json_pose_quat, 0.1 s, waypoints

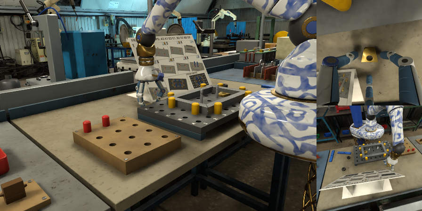R 490 -319 19, 0 1 -100, 99 12 0, 73, tips 0 -38 147, 32 19 147, -50 29 147. Base. Camera 432 638 298, 2 -96 -29, -100 -1 -2
{"arm": {"position": [0.490, -0.319, 0.019], "rotation": [0.002, -0.664, -0.748, -0.004], "gripper": 0.073, "thumb": [0.000, -0.038, 0.147], "index": [0.032, 0.019, 0.147], "middle": [-0.050, 0.029, 0.147]}, "base": [0.000, 0.000, 0.000]}

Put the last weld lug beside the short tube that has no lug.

{"arm": {"position": [0.490, -0.319, 0.011], "middle": [-0.050, 0.029, 0.146]}, "base": [0.000, 0.000, -0.001]}
